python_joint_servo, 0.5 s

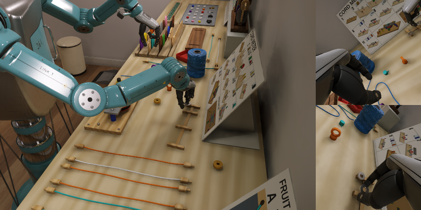R joints 51 13 -34 63 44 -62 -19, 621 -116 46, 0 0 -100, 76 65 0, 7, tips 15 31 124, 16 61 125, 7 45 62. L joints 46 30 -30 109 36 -89 22, 537 180 174, 0 0 -100, -95 30 0, 17, tips 15 -25 124, 15 -69 126, 7 -44 74. Torso joints 325. Base. Camera 376 -909 643, 14 79 -59, 98 -18 -1
right.servo_j([0.894, 0.223, -0.600, 1.098, 0.764, -1.076, -0.338])
right.gripper.move(0.007)
right.move_thumb(0.015, 0.031, 0.124)
right.move_index(0.016, 0.061, 0.125)
right.move_middle(0.007, 0.045, 0.062)
left.servo_j([0.796, 0.518, -0.529, 1.897, 0.627, -1.555, 0.378])
left.gripper.move(0.017)
left.move_thumb(0.015, -0.025, 0.124)
left.move_index(0.015, -0.069, 0.126)
left.move_middle(0.007, -0.044, 0.074)
torso.move(0.325)
base.move(0.000, 0.000, 0.000)

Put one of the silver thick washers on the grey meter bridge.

right.servo_j([0.739, 0.362, -0.582, 1.576, 0.717, -1.270, -0.121])
right.gripper.move(0.000)
right.move_thumb(0.016, 0.044, 0.121)
right.move_index(0.017, 0.050, 0.122)
left.gripper.move(0.016)
left.move_thumb(0.016, -0.025, 0.124)
